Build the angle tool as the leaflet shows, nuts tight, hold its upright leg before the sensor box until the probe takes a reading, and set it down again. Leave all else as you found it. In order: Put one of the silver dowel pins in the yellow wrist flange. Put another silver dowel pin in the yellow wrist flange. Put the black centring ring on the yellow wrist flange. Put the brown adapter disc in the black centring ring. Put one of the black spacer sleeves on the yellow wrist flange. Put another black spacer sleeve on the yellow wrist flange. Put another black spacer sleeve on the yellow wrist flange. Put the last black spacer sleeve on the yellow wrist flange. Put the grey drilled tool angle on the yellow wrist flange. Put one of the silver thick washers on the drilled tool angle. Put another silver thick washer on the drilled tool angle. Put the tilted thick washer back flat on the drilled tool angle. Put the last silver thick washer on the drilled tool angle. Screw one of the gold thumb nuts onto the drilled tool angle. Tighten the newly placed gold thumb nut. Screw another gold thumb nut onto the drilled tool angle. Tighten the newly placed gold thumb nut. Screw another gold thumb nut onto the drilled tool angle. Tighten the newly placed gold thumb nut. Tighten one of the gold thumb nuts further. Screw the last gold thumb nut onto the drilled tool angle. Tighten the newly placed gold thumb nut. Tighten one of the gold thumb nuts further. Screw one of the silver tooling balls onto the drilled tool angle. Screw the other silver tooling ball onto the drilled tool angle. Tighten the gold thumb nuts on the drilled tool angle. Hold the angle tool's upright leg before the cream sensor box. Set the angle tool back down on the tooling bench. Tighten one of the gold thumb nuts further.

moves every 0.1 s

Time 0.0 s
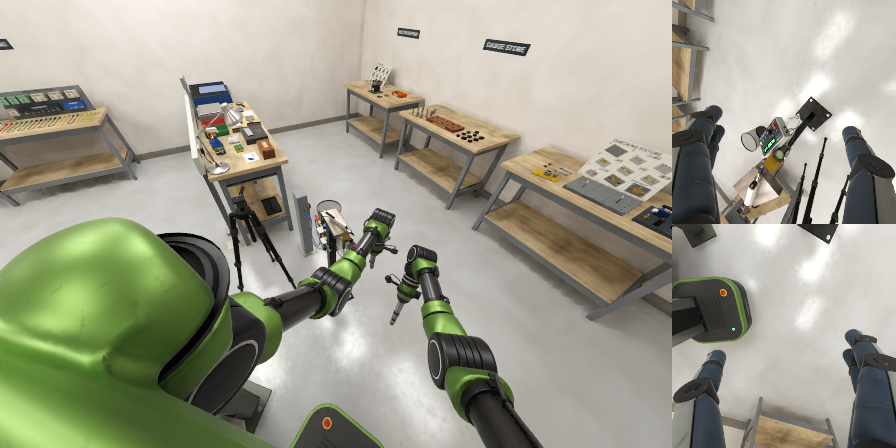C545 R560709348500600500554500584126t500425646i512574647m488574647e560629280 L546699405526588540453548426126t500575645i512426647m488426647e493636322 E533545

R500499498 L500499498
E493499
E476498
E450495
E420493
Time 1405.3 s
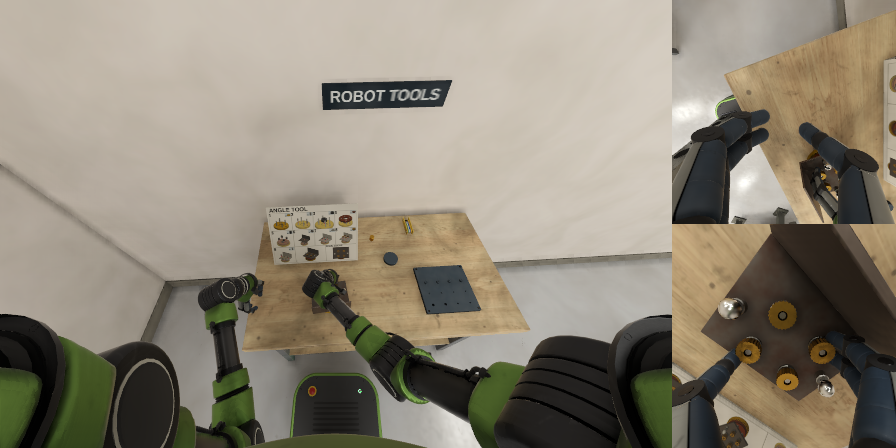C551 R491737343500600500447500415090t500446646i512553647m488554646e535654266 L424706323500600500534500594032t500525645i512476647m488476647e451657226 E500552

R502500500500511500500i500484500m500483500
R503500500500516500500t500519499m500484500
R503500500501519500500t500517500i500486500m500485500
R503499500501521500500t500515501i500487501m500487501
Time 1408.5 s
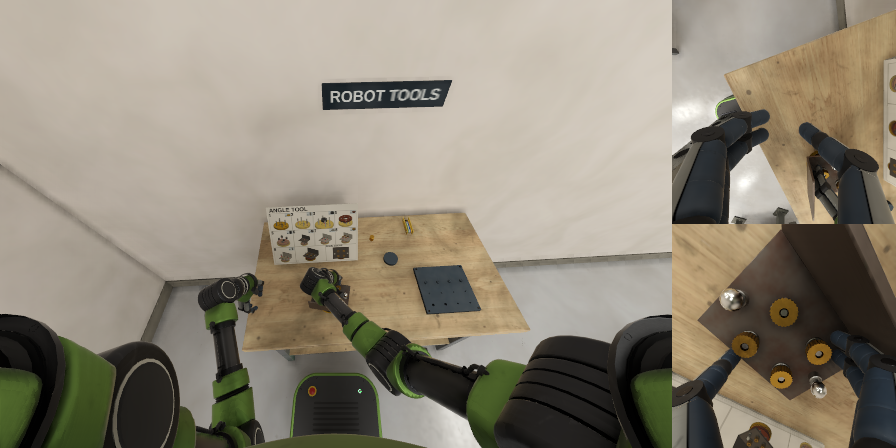C551 R492737343500600499433500426099t500443645i512558646m488560647e533653268 L424706323500600500534500594032t500525645i512476647m488476647e451657226 E500552

R501499498501487500500
R501500498500491500500
Ri500501500
hold
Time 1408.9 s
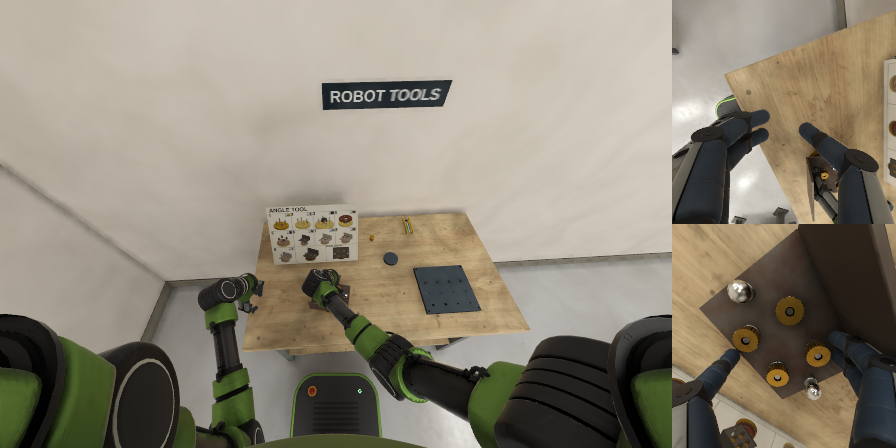C551 R492737342500600500441500419100t500442645i512556646m488560647e535654266 L424706323500600500534500594032t500525645i512476647m488476647e451657226 E500552

hold
R501499499
hold
hold
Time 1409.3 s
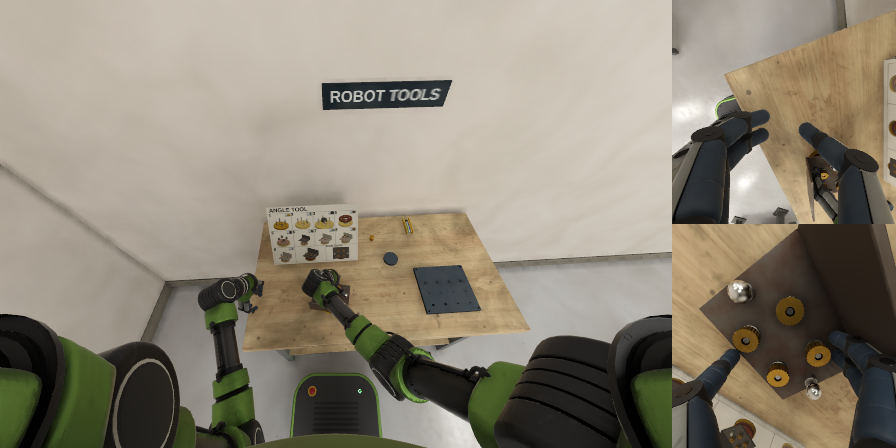C551 R492737342500600499442500418100t500442645i512557647m488560647e535654266 L424706323500600500534500594032t500525645i512476647m488476647e451657226 E500552

Rt500516500i500487500
hold
Ri500488500
hold
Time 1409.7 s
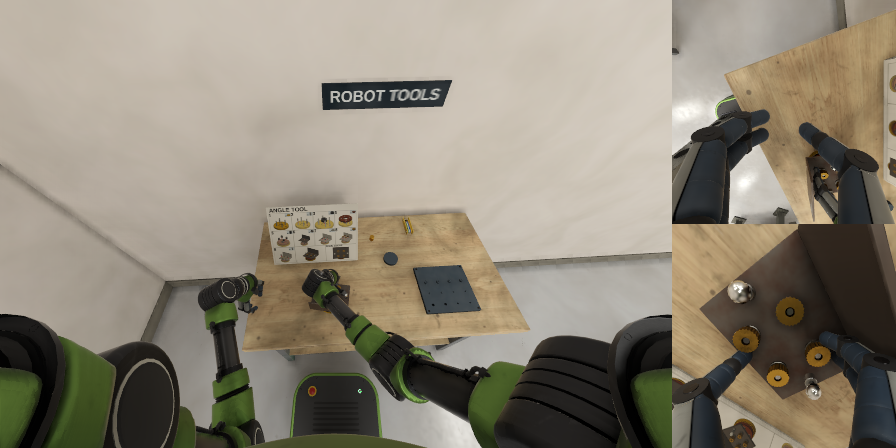C551 R492736343500600499442500418079t500457645i512546647m488560647e535654266 L424706323500600500534500594032t500525645i512476647m488476647e451657226 E500552

Rt500502500i500492500
Rt500503500i500489500
Rt500504500i500487499
Rt500505500i500487499
hold
Ri500490499
Ri500492499
Rt500503500i500494499
Rt500502500i500496499
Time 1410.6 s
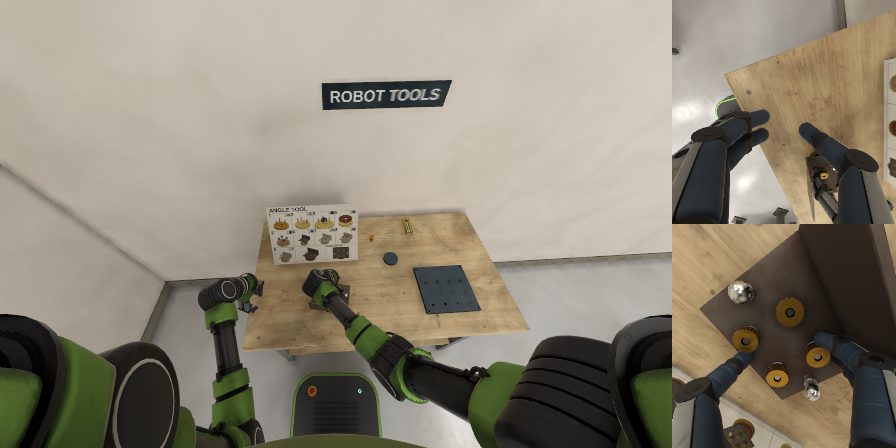C551 R492737342500600499443500418075t500459646i512541646m488560647e535654266 L424706323500600500534500594032t500525645i512476647m488476647e451657227 E500552

Ri500498499
R500500500501502501500t500501500i500499500
R501500500501504501500t500500499i500499500
R501500500500506500500t500499499i500499501
R501500500500509500500i500499501
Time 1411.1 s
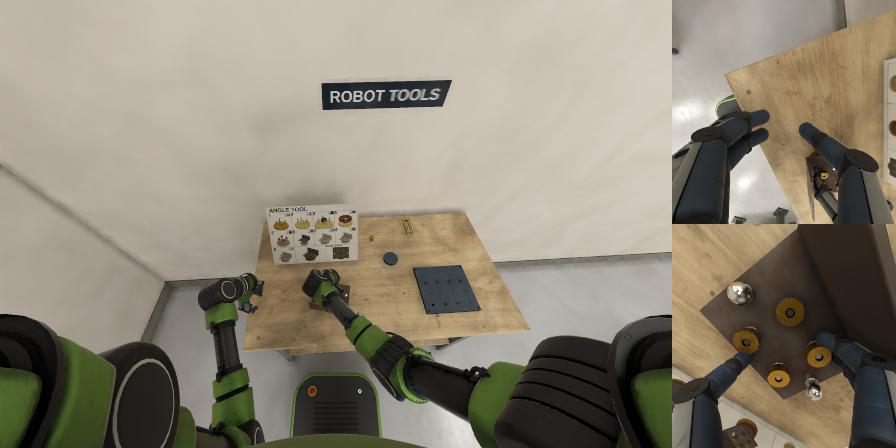C551 R492737343500600500441500420076t500458645i512543647m488560647e535654266 L424706323500600500534500594032t500525645i512476647m488476647e450657227 E500552

R501500500500512500500t500498500
R502500500500516500500
R503500500500519500500t500499502
R503500500500521500500
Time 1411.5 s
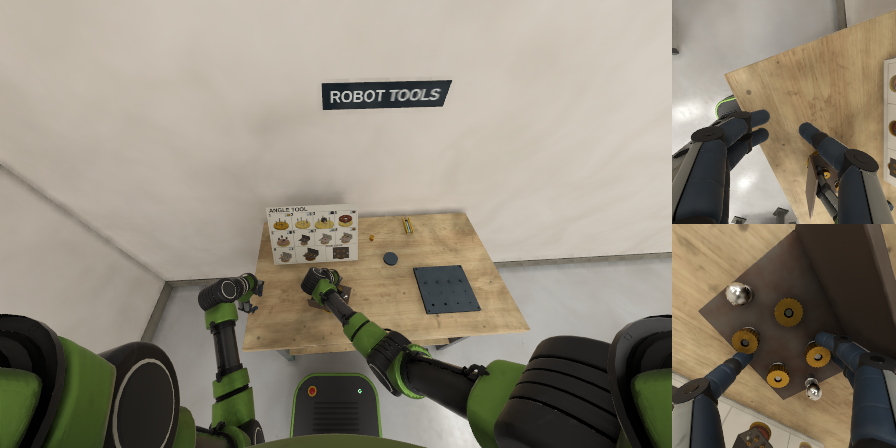C551 R492737343500600500430499429077t500457646i512542647m488560647e533653268 L424706323500600500534500594032t500525645i512476647m488476647e451657227 E500552

R503500499500521500500t500501502
R503501498500522500500t500502501
R503501498500522500500t500504499i500500499
R503501498500521500500i500501499
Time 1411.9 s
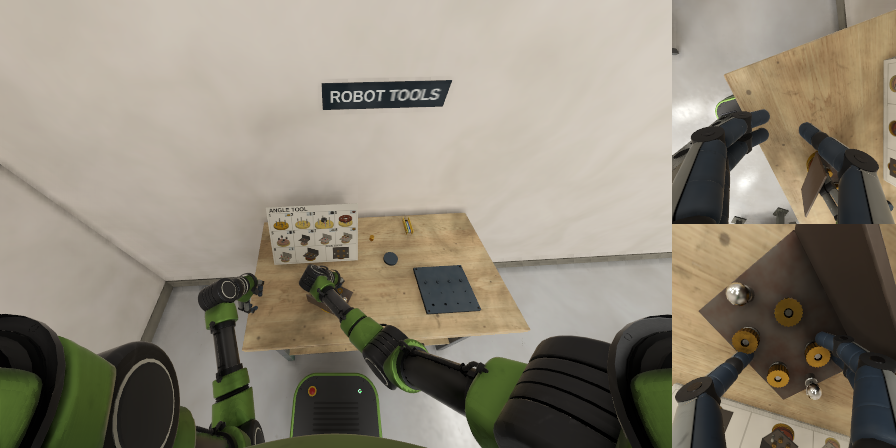C551 R493737343500600500416500445077t500458646i512543647m488560647e531652271 L424706323500600500534500594032t500525645i512476647m488476647e451657226 E500552

R503501498500520500500i500501499
R502500498500518500500i500501499
R502500498500515500500i500499500
R502500499500512500500
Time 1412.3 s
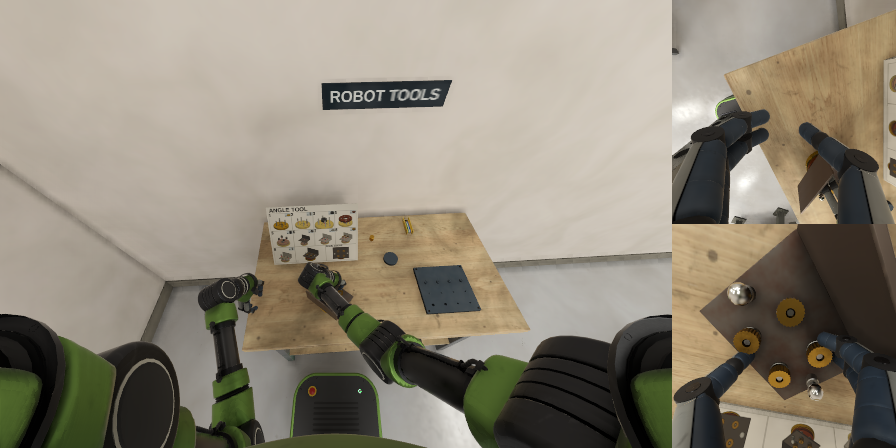C551 R493737342500600500408500460076t500459646i512544646m488560647e529650273 L424706323500600500534500594032t500525645i512476647m488476647e451657226 E500552

R501500499500509500500i500497501
Ri500495502
Ri500494502
Ri500493502
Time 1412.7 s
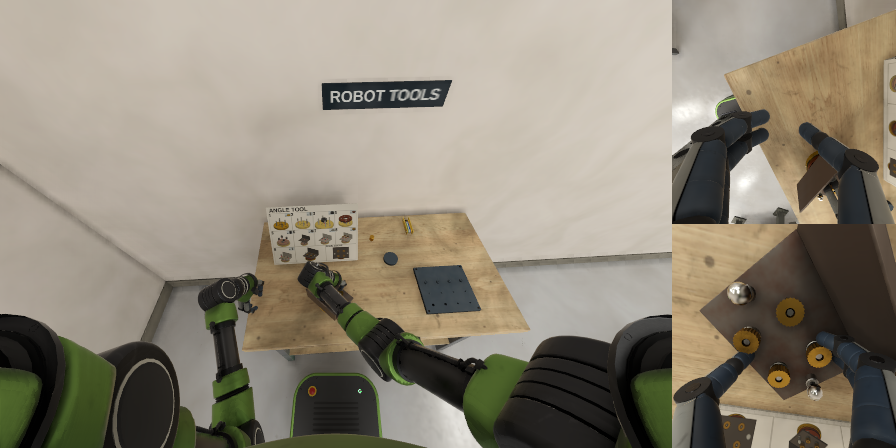C551 R493737342500600500407500465076t500459646i512543648m488560647e528650274 L424706323500600500534500594032t500525645i512476647m488476647e451657226 E500552

Ri500493501
Ri500493499
Ri500495498
Ri500498498
Ri500499498
Ri500498498
hold
R501499499500504500500i500497500
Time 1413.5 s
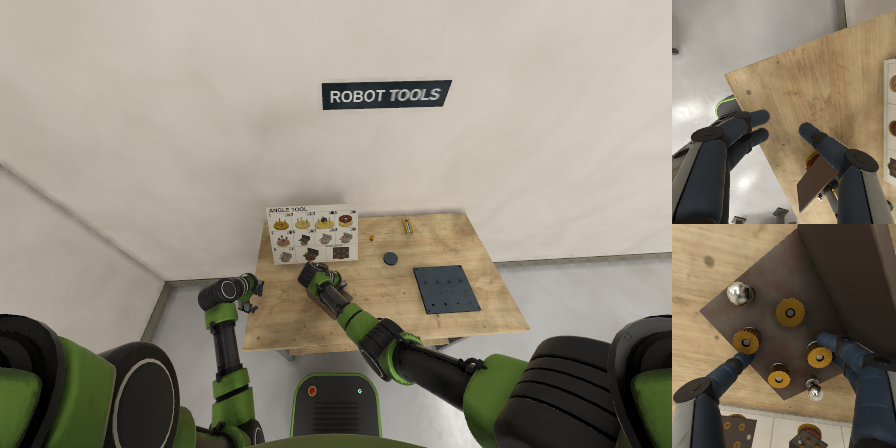C551 R493737342500600500406500465076t500459646i512544645m488560647e528650274 L424706323500600500534500594032t500525645i512476647m488476647e451657226 E500552

R502499500500506501500i500496501
R502499500500509501500t500503500i500495503
R502499500500513501500
R502499500500516500500i500500501
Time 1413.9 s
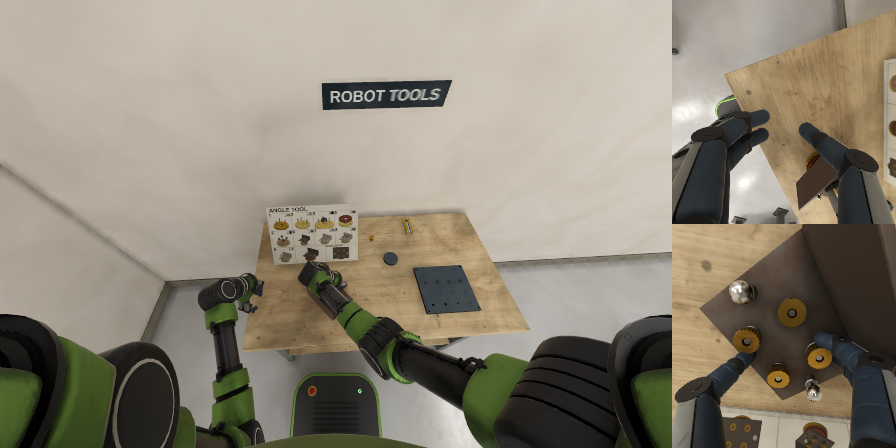C551 R494737343500600500404500471073t500461646i512540648m488560647e528649275 L424706323500600500534500594032t500525645i512476647m488476647e451657226 E500552

R502499500500519500500i500502500
R502499500500522499500i500503499
R503499499500524499500
R504499499500526499500
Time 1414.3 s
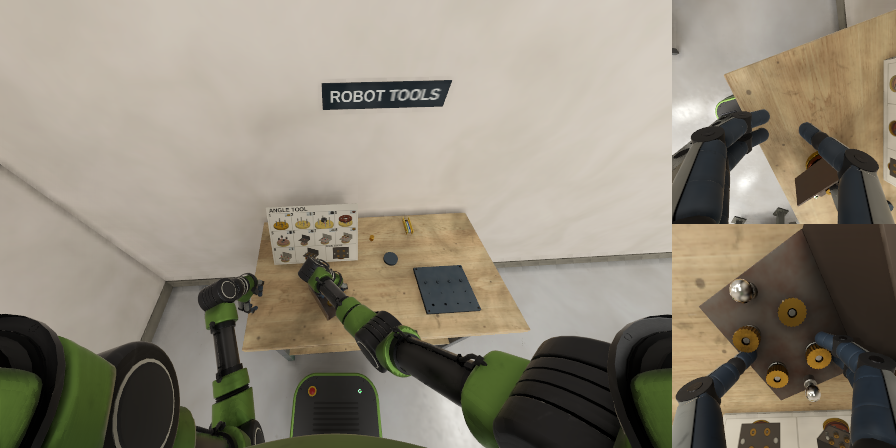C551 R494737343500600500400500491073t500461646i512542647m488560647e526647279 L424706323500600500534500594032t500525645i512476647m488476647e451657226 E500552

R504499499500526500500
R504499498500527500500
R504499498500527500500
R504498499500527500500
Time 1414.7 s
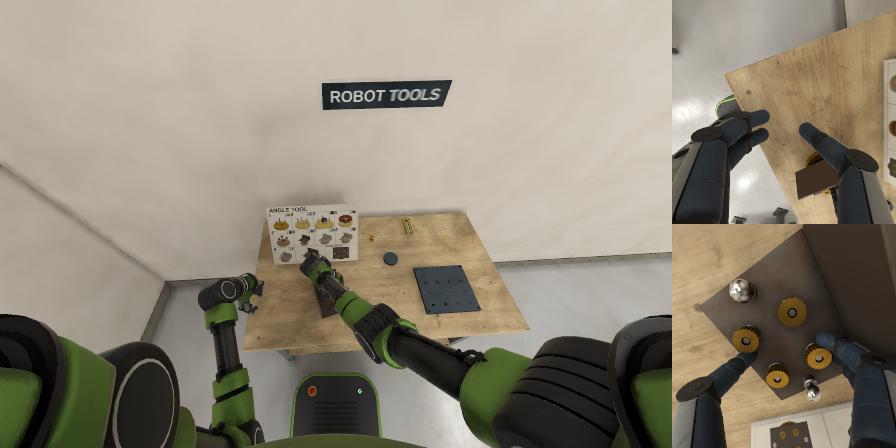C551 R495737342500600500402500518073t500461646i512543647m488560647e525645283 L424706323500600500534500594032t500525645i512476647m488476647e451657226 E500552

R504498499500526500500
R503498500500526500500
R503498499500526500500
R504499500500526500500i500499500
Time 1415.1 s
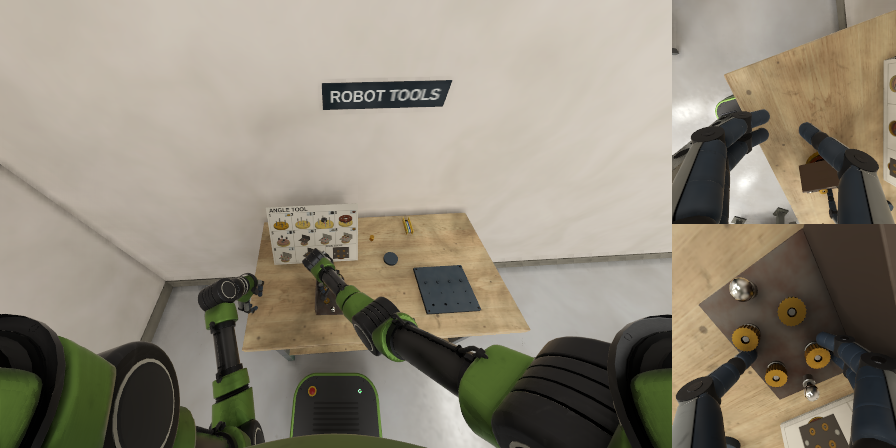C551 R496737342500600500410500544073t500461646i512543647m488560647e525643286 L424706323500600500534500594032t500525645i512476647m488476647e451657226 E500552

R504499499500526500500
R504500499500525500500i500498500
R504500498500523500500i500497499
R504500498500520500500i500497499
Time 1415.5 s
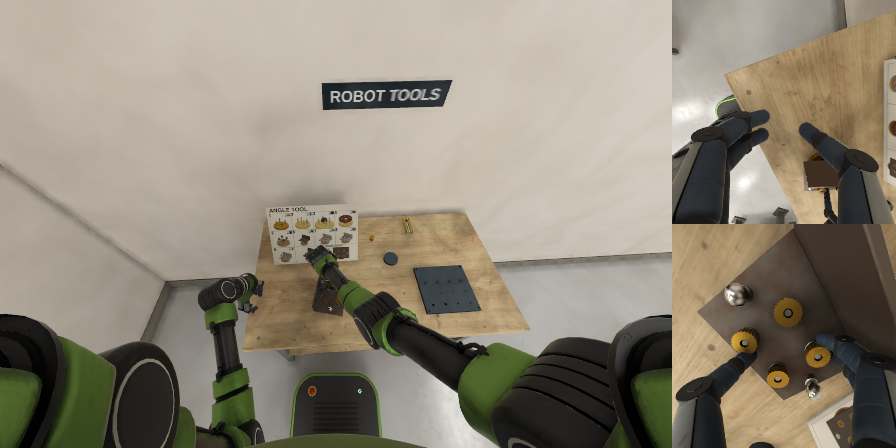C551 R497737342500600500425500566073t500461646i512543647m488560647e525642289 L424706323500600500534500594032t500525645i512476647m488476647e451657226 E500552

R504499499500517500500i500497499
R503499499500514500500
R502499500500511500500i500498500
R502499499i500499501
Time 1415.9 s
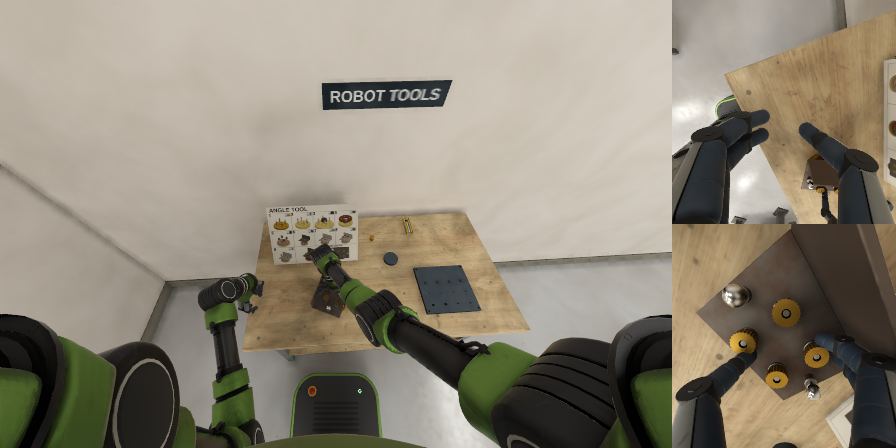C551 R497737342500600500435500576073t500461646i512542646m488560647e526641290 L424706323500600500534500594032t500525645i512476647m488476647e451657226 E500552

hold
R502499499i500501502
Ri500502502
Ri500503501
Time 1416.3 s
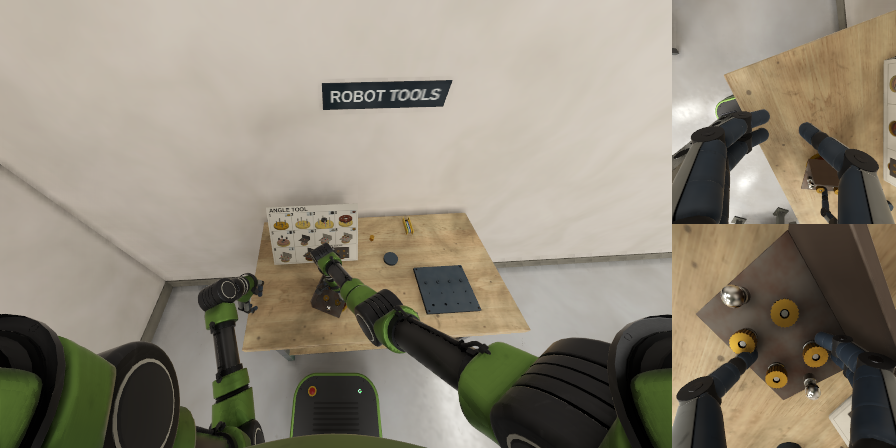C551 R497737342500600500438500578072t500462646i512543648m488560647e526641290 L425706323500600500534500594032t500525645i512476647m488476647e451657226 E500552

Ri500503499
Ri500500498
Ri500499498
hold
Ri500497500
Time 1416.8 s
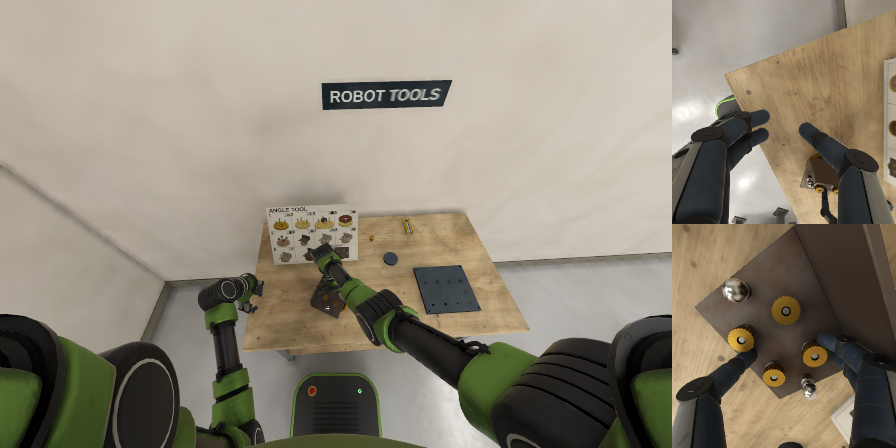C551 R497737342500600500439500579073t500462646i512544646m488560647e526641290 L424706323500600500534500594032t500525645i512476647m488476647e451657226 E500552

R500499499500501500500i500496501
R500499499500503500500i500495501
R501499498500506500500i500495501
R501500498500509500500
R502500497500512500500i500497500
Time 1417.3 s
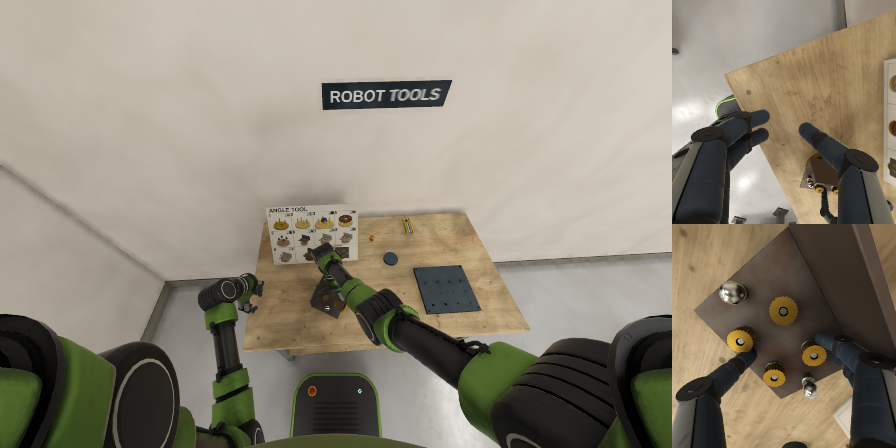C551 R497737342500600500442500582073t500461646i512542647m488560647e526641290 L424706323500600500534500594032t500525645i512476647m488476647e451657226 E500552

R502500497500516500500i500497499
R503499498500518500500i500497498
R503499498500520500500i500498498
R503499498500520500500
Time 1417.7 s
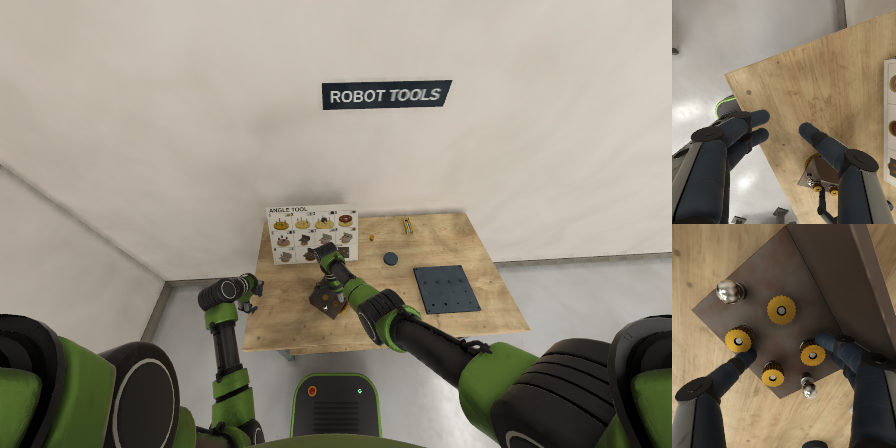C551 R498737342500600500456500590073t500461646i512541646m488560647e528642290 L424706323500600500534500594032t500525645i512476647m488476647e451657226 E500552

R503499499500521500500i500501500
R502500498500520499500
R502500498500520498500i500502501
R502500498500520498500
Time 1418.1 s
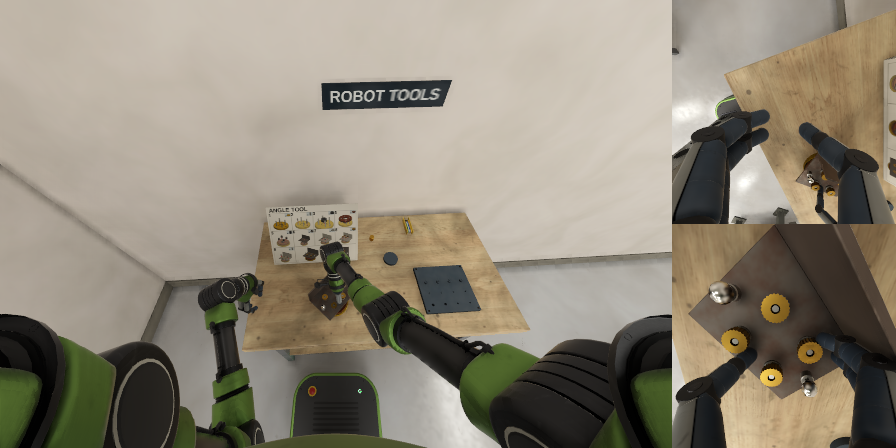C551 R498737341499600500476500597073t500461646i512543646m488560647e530643290 L424706323500600500534500594032t500525645i512476647m488476647e450657226 E500552

R501499498500520498500
R501499497500521499500i500499500
R501499496500520500500i500498500
R501499496500520500500i500496500
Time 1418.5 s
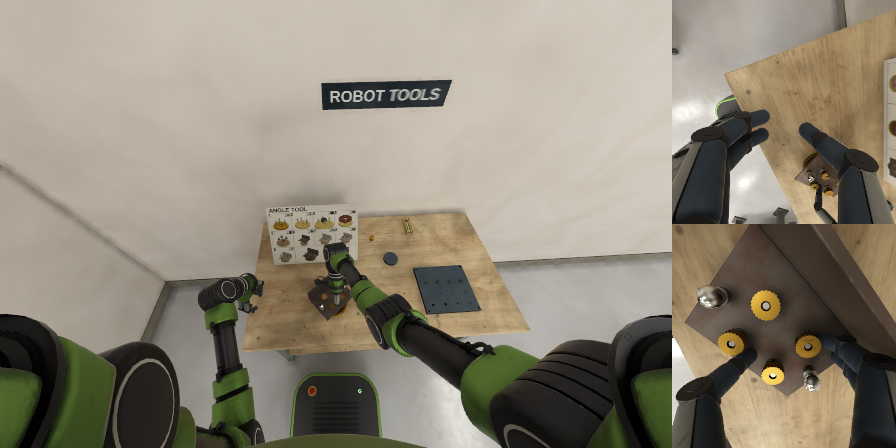C551 R499737341500600500495500600074t500461646i512544647m488560647e532644288 L424706323500600500534500594032t500525645i512476647m488476647e450657226 E500552

R501499496500520500500i500495500
R500499497501520500500i500493501
R499499497501520500500i500493500
R499499497501520500500
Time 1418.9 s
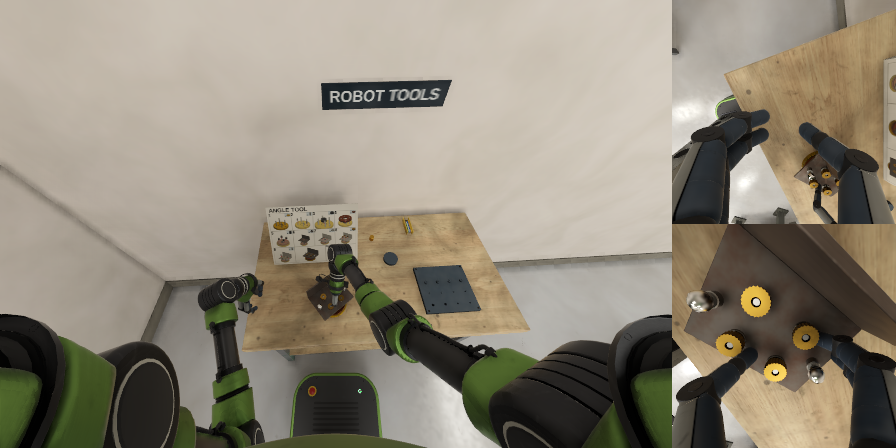C551 R499737340500600500519500598071t500462645i512540647m488560647e535647285 L424706323500600500534500594032t500525645i512476647m488476647e450657226 E500552

R499499498500519501500i500497500
R499500497500518501500t500498500i500502500
R499500498500517501500i500504500
R498500498501514500500i500504500
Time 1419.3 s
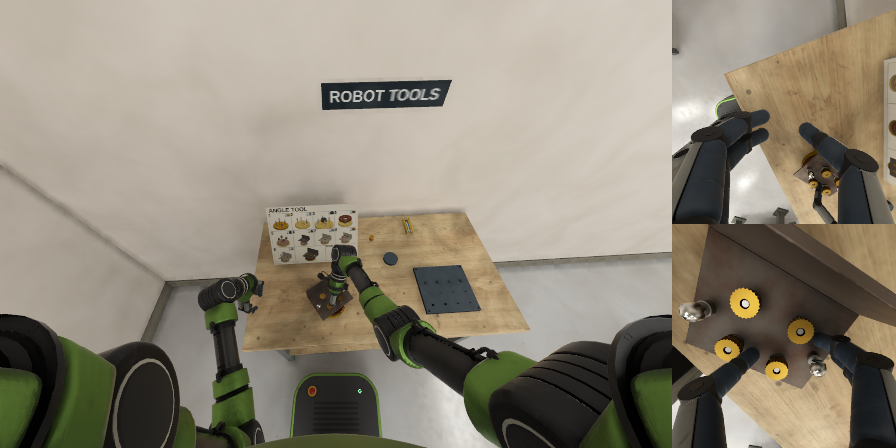C551 R499737340500600500538500593069t500464645i512540647m488560647e537648283 L424706323500600500534500594032t500525645i512476647m488476647e450657226 E500552

R498500499501511500500i500503500
R498500499501508500500
Rt500497500
hold
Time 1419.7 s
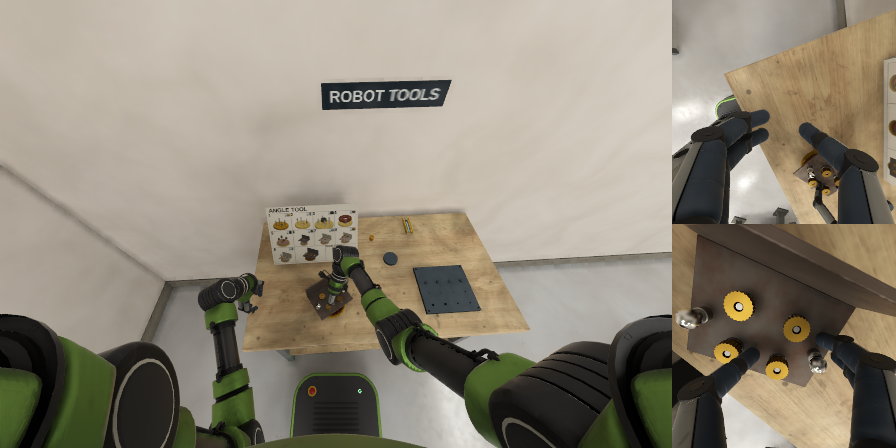C551 R499737340500600500547500588070t500464645i512542647m488560647e538649281 L424706323500600500534500594032t500525645i512476647m488476647e450657226 E500552

hold
hold
hold
R499497499
R499492499500498500500
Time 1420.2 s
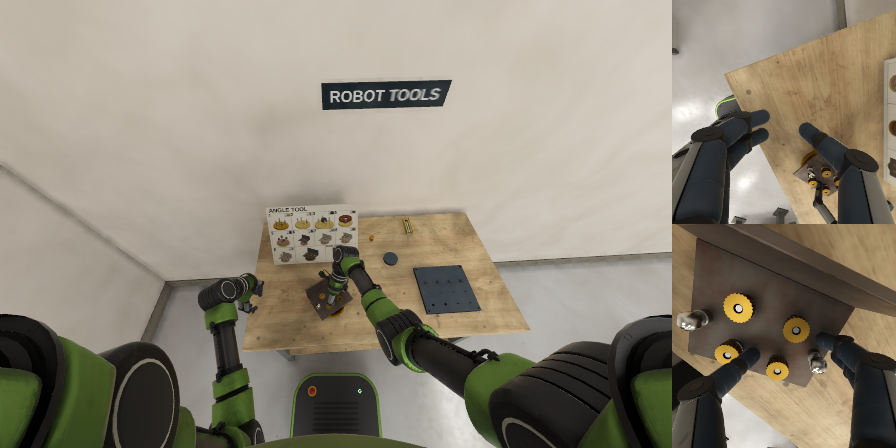C551 R499736340500600500548500588070t500464645i512542647m488560647e538649281 L424706323500600500534500594032t500525645i512476647m488476647e450657226 E500552

R499487498500492500500
R499483497500486500500
R497484496500480500500
R495488495500477500500
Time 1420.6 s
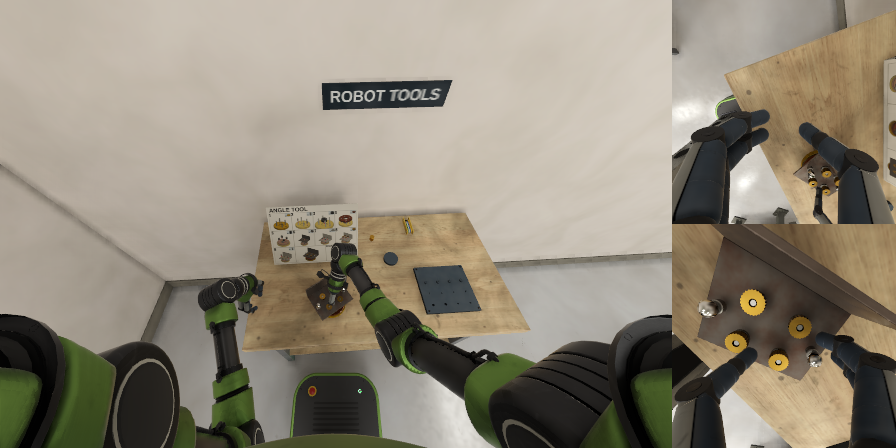C551 R499732339500600500534500594073t500461645i512542647m488560647e538650280 L424706323500600500534500594032t500525645i512476647m488476647e451657226 E500552

R493493494500475500500
R493497494500475500500
R492500493500474500500
R492503493500475500500
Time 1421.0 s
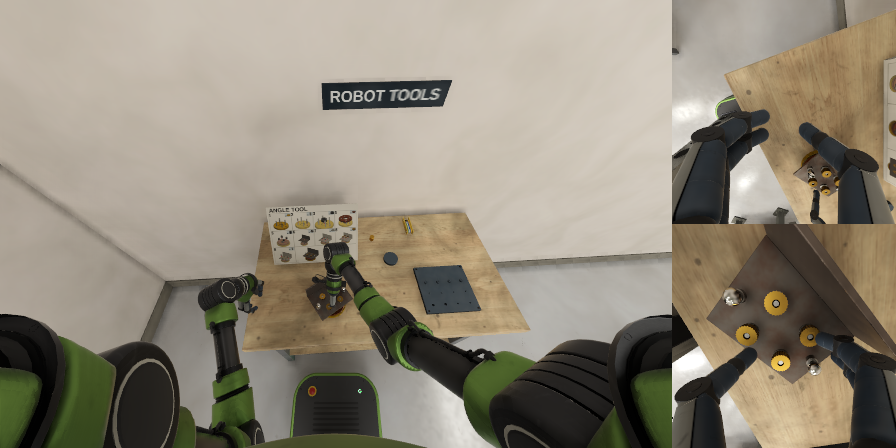C551 R496731338500600500507500600073t500461645i512542647m488560647e535648281 L424706323500600500534500594032t500525645i512476647m488476647e451657226 E500552

R493507494500476500500
R495511495500479500500
R497512497500485500500
R499512498500490500500
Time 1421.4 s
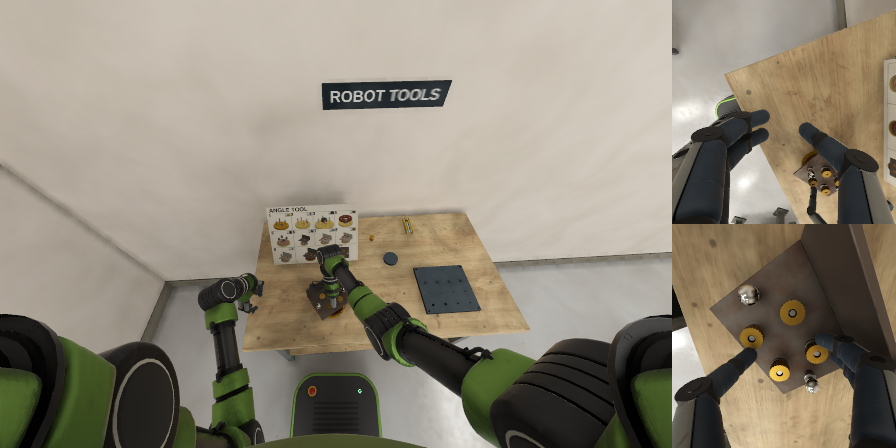C551 R494734336500600500485500599073t500461645i512542647m488560647e532647284 L424706323500600500534500594032t500525645i512476647m488476647e451657226 E500552

R500510499
R500508500
hold
hold
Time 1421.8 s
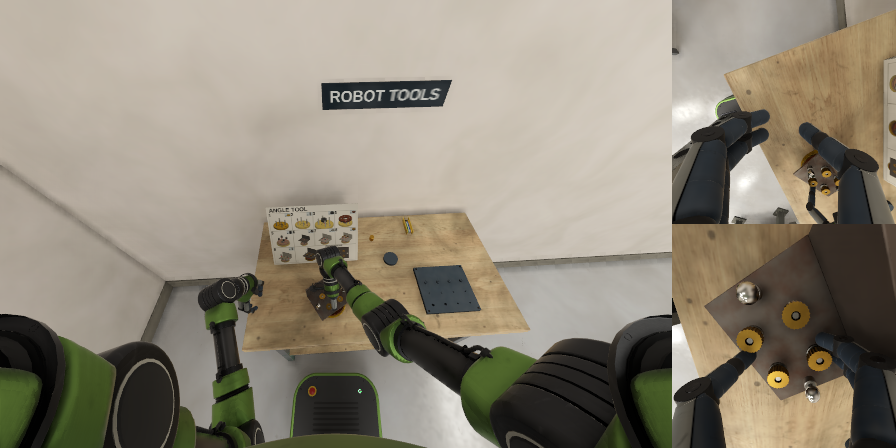C551 R494737336500600500482500598074t500460645i512542647m488560647e530645285 L424706323500600500534500594032t500525645i512476647m488476647e450657226 E500552

hold
R500500499
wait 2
R500500499500502500500
R500500499500505500500
R500499498500508500500
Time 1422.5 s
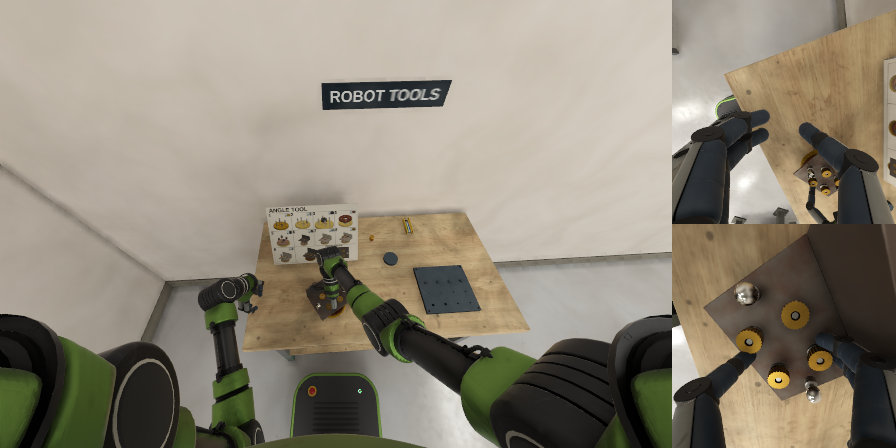C551 R494737336500600499484501599074t500460645i512542647m488560647e530645285 L424706323500600500534500594032t500525645i512476647m488476647e450657226 E500552

R500499498501511500500
R500499498501514500500
R499500499501516500500
R500500499500518500500i500500499
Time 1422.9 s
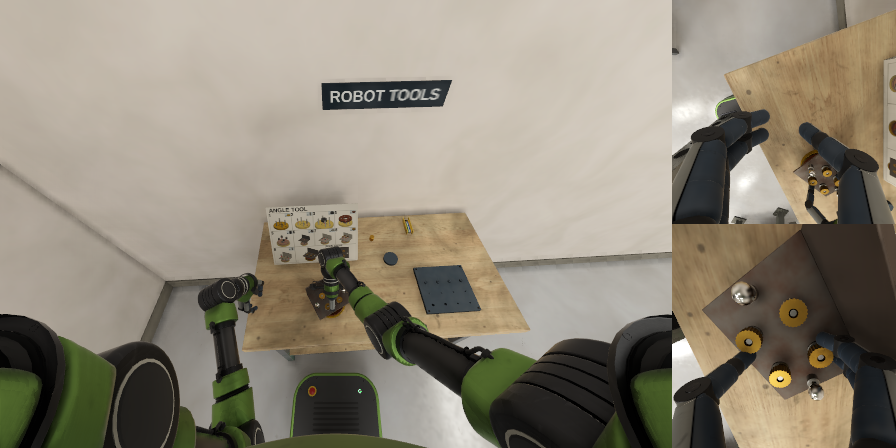C551 R494737336500600500498500600074t500460645i512543647m488560647e532646284 L424706323500600500534500594032t500525645i512476647m488476647e451657226 E500552

R500500499500519500500
R501500498500519500500
R501500498500519500500
R502500498500519500500i500499500
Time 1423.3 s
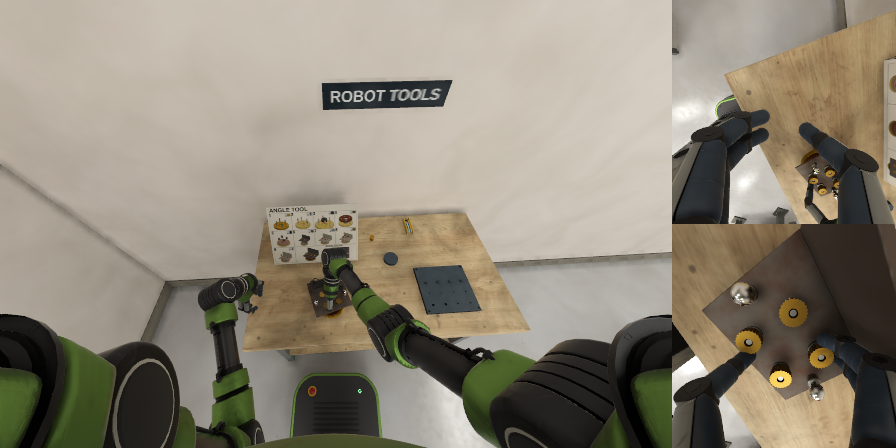C551 R494737336500600500517500599075t500460645i512543646m488560647e534647283 L424706323500600500534500594032t500525645i512476647m488476647e451657226 E500552

R501499498500519500500i500498501
R501500499501518500500i500497501
R500500499501516500500
R500500499500514501500i500496501
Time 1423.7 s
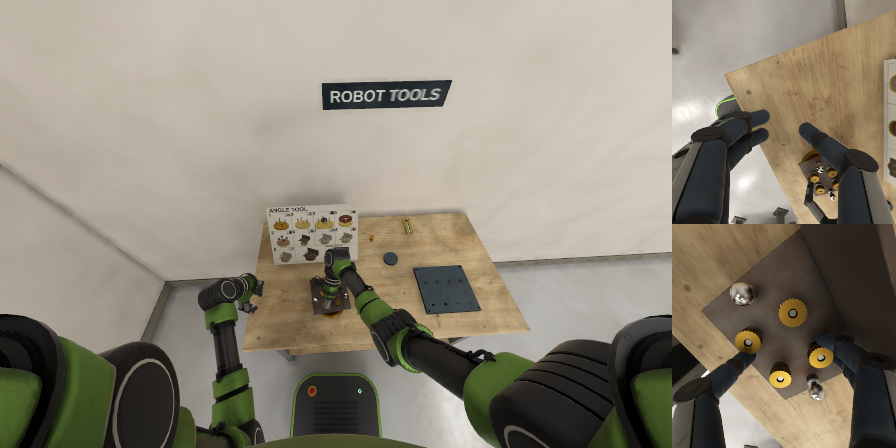C551 R494737336501600500534500594074t500460645i512543647m488560647e536649281 L424706323500600500534500594032t500525645i512476647m488476647e451657226 E500552

R500500499500511501500i500496500
hold
Ri500497499
Ri500497499
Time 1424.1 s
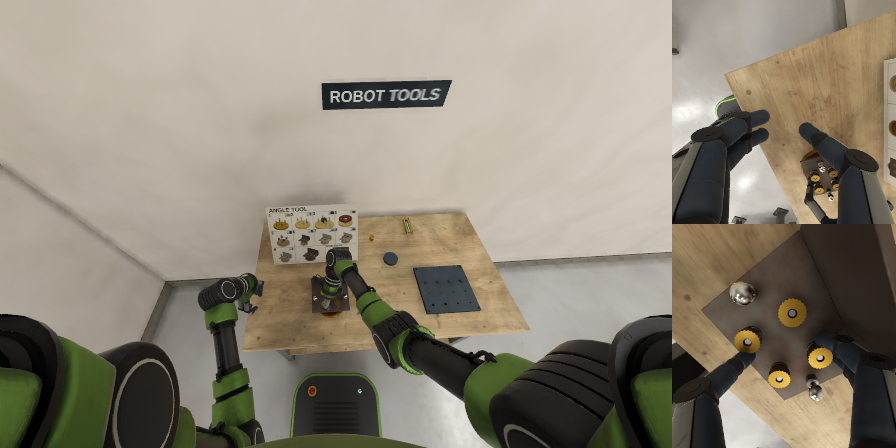C551 R494737336500600500540500592075t500459645i512542647m488560647e536650280 L424706323500600500534500594032t500525645i512476647m488476647e451657226 E500552

Ri500498498
hold
Ri500499499
Ri500499500
Ri500499502
hold
Ri500498503
R501500499500500499500 L503499499501501499500
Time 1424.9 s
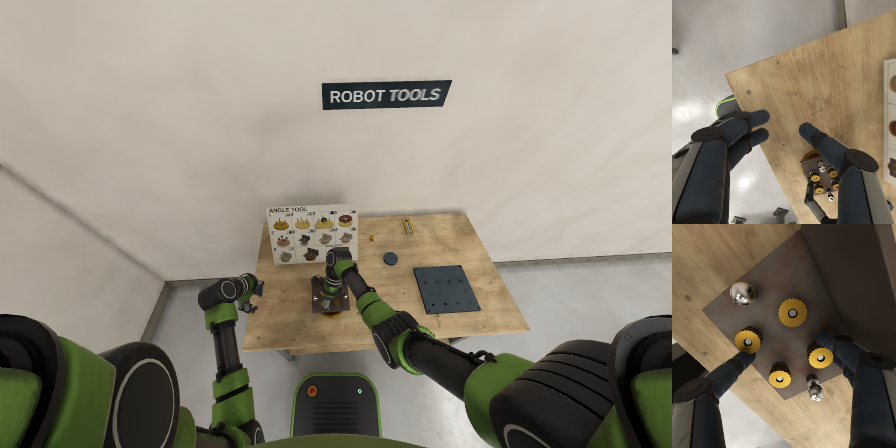C551 R494737336500600500540500592074t500460645i512543648m488560647e537650280 L424706323500600500534500594032t500525645i512476647m488476647e451657226 E500552

R501499498500498500500i500498501 L507499499502503498500
R501497498500497500500i500499499 L511498500503506496500
R501494498500497500500i500500498 L514498500505509494500
R501489499500498500500i500501498 L516498500506511492500
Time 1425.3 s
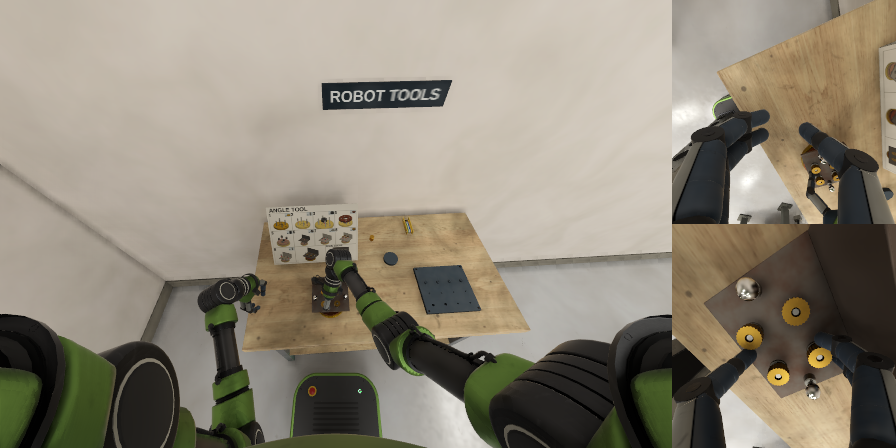C551 R494736335500600500537500593073t500461645i512541647m488560647e537650279 L428706323505600503540495592032t500525645i512476647m488476647e451657225 E500552

R500484500i500502498 L517499500507512490500
R501482498499500501500i500503498 L517499499508513490500
R503482497499502502500i500503499 L517498499508513490500
R506483497496506505500i500501500 L518498499508513490500
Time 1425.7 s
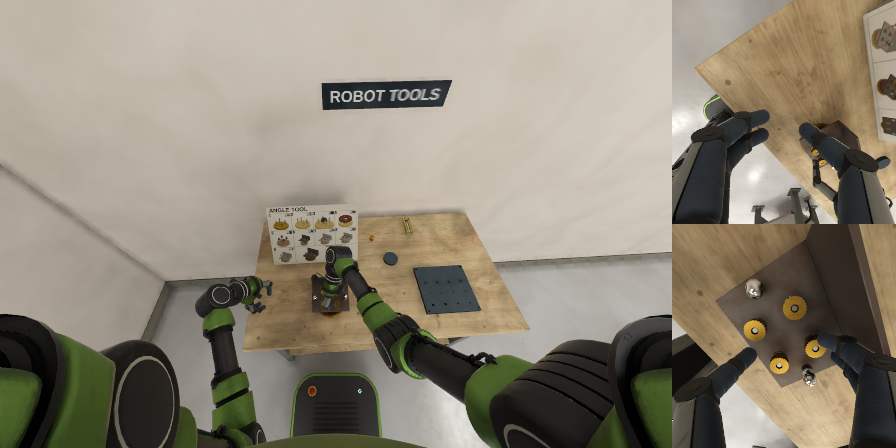C551 R494731335499600500537501593074t500461645i512544645m488560647e538651278 L433706324516598510551483584032t500525645i512476647m488476647e452657225 E500552

R509483498494511508500i500499501 L518498499508513490500
R509485499493511509500 L516498499506511491500
L511498499504507494500
R504495499498504503500
